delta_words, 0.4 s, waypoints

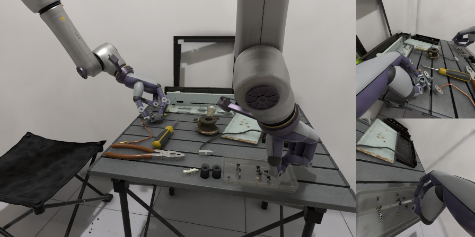R 214 310 409, 5 100 -5, 82 -1 58, 0, tips 17 41 113, 24 59 115, 5 32 82, -11 28 73. L -83 297 710, 19 78 -60, -95 0 -31, 31, tips 17 -29 136, 24 -73 137, 6 -78 137, -11 -28 70. Camera 320, 0 40 91, 100 1 0

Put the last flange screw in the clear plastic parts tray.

R left 2 down 12 near 1t500502499i500497498m500500500r500500500 L left 1 down 5 near 3 tipaway 0 close 15t497479494i501504499m499517494r500500500
